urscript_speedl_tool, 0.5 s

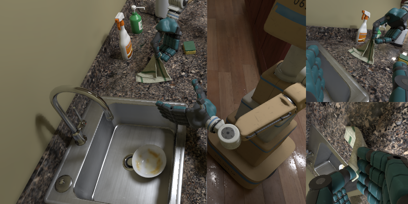R -15 643 854, -38 83 -42, 75 54 39, 0, tips 0 -12 177, 43 11 183, 14 11 183, -14 11 183, -43 11 183. L 63 660 567, -57 11 81, 78 -23 58, 156, tips 0 97 180, 43 -93 183, 14 -93 183, -14 -93 183, -43 -93 183. Camera 1650, -6 77 64, 100 8 0

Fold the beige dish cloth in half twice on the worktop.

speedl(in_tool([-0.046, -0.102, -0.021, 0.15, 0.06, 0.18]), a=5) # right
rq_move(255) # right
set_thumb([0.000, 0.000, 0.000]) # right
set_index([0.000, 0.000, 0.000]) # right
set_middle([0.000, 0.000, 0.000]) # right
set_ring([0.000, 0.000, 0.000]) # right
set_little([0.000, 0.000, 0.000]) # right
speedl(in_tool([0.000, 0.000, 0.000, 0.00, 0.00, 0.00]), a=5) # left
rq_move(0) # left
set_thumb([0.000, 0.000, 0.000]) # left
set_index([0.000, 0.000, 0.000]) # left
set_middle([0.000, 0.000, 0.000]) # left
set_ring([0.000, 0.000, 0.000]) # left
set_little([0.000, 0.000, 0.000]) # left
